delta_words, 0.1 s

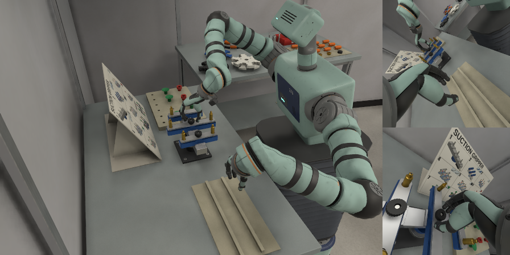R -18 622 919, 0 100 0, -97 0 26, 33, tips 13 16 105, 18 62 105, 4 62 106. L 110 611 584, -1 100 0, 31 0 -95, 36, tips 13 -15 104, 18 -64 105, 3 -63 105. Base. Camera 750, -2 58 81, 100 3 0

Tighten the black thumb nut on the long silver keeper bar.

R right 0 tipaway 0 close 23t508516499i500488498m500486497 L right 0 tipaway 0 open 1t500500500
